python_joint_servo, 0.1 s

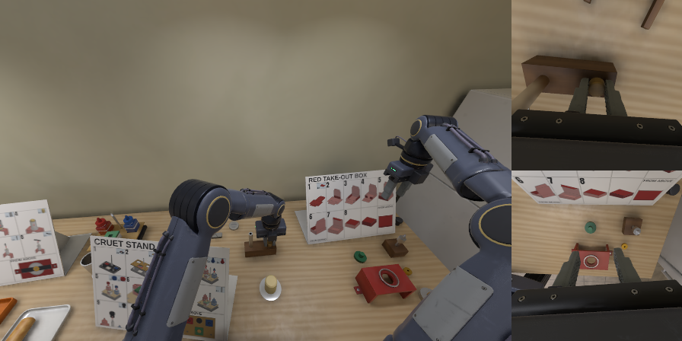R joints 27 26 16 56 -26 94 -29, 491 -458 326, -1 0 -100, 22 -97 -1, 48. L joints -35 61 -6 80 -14 51 47, 487 -64 59, 0 -1 -100, 11 -99 1, 22. Torso joints 595. Base. Camera 61 -3 744, 80 -1 -60, -1 -100 0
right.servo_j([0.474, 0.450, 0.273, 0.972, -0.457, 1.646, -0.513])
right.gripper.move(0.048)
left.servo_j([-0.606, 1.060, -0.112, 1.389, -0.251, 0.890, 0.825])
left.gripper.move(0.022)
torso.move(0.595)
base.move(0.000, 0.000, 0.000)

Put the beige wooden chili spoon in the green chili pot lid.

right.servo_j([0.474, 0.449, 0.273, 0.972, -0.457, 1.645, -0.513])
left.servo_j([-0.610, 1.045, -0.111, 1.388, -0.249, 0.907, 0.823])
left.gripper.move(0.000)
